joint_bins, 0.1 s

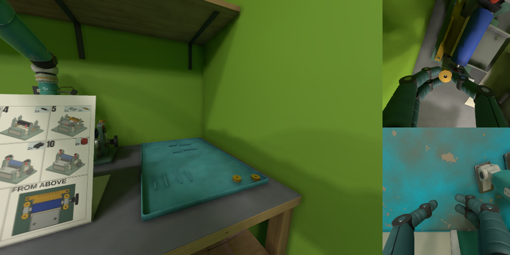R joints -1 34 -76 53 -31 -19 37, -83 -337 347, 0 0 -100, 34 94 0, 33, tips 0 -26 146, 12 24 147, -12 24 147. L joints 49 118 -98 45 -25 75 -163, 132 825 974, -1 0 -100, -1 -100 0, 16, tips 0 17 146, 12 -17 147, -12 -14 146. Torso joints 449. Base. Head 46 11. Camera 170 67 1046, 68 70 -19, 72 -70 0

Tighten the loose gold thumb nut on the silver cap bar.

128 128 128 128 128 128 128 67 128 128 128 128 128 128 128 128 128 128 128 128 128 128 128 128 39 128 129 128 128 127 128 128 127 128 128 128 128 128 128 128
